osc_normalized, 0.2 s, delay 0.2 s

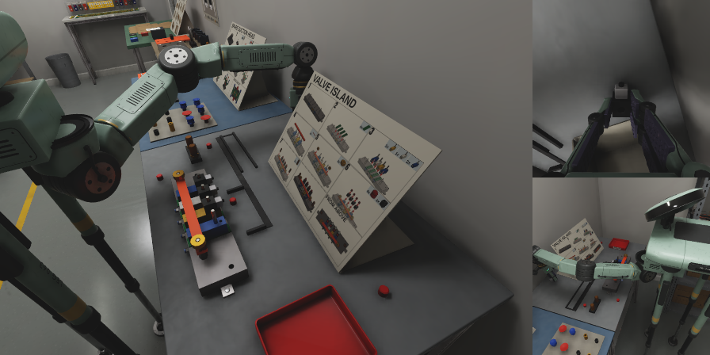R 838 112 37, -8 -19 -98, 88 -48 1, 25. Base. Camera 426 -585 517, 27 72 -64, 91 -40 -6

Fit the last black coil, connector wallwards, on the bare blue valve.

[-0.062, 0.051, 0.299, 0.017, -0.012, -0.142, 0.64, 0.000, 0.000, 0.000]
